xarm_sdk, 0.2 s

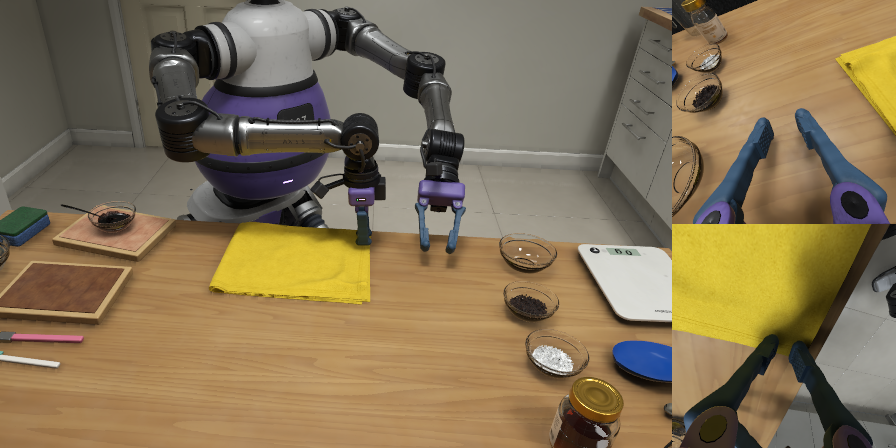R 592 -160 772, 5 6 -100, -71 71 1, 16. L 729 -99 797, 54 -62 -57, -75 -66 -1, 30. Camera 1231 -802 1356, -64 56 -53, 65 76 2
right.set_servo_cartesian([591.7, -159.6, 772.2, 179.7, 4.7, -135.0])
right.set_gripper_position(133)
left.set_servo_cartesian([729.2, -99.3, 796.9, -179.4, -55.0, -49.5])
left.set_gripper_position(251)

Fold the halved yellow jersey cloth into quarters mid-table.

right.set_servo_cartesian([597.1, -157.5, 786.3, 179.8, 4.8, -135.0])
left.set_servo_cartesian([729.1, -99.2, 797.1, -179.4, -55.0, -49.5])
